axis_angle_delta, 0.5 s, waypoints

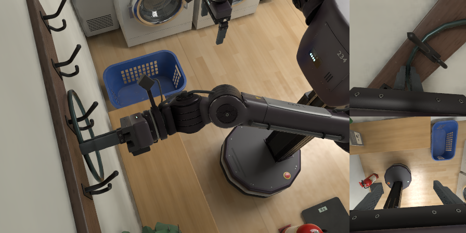R 429 -226 964, 0 0 -100, 0 -100 0, 110. L 859 109 1156, 100 0 0, 0 -58 -82, 9. Camera 769 332 1697, -15 -38 -91, -94 35 1

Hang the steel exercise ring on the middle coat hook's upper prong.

right position: 0.1 0.0 0.0; rotation: -0.52 -0.85 0.05 0.1
left position: 0.0 0.3 -0.3; rotation: 0.87 -0.36 0.35 0.2; gripper: 0.0
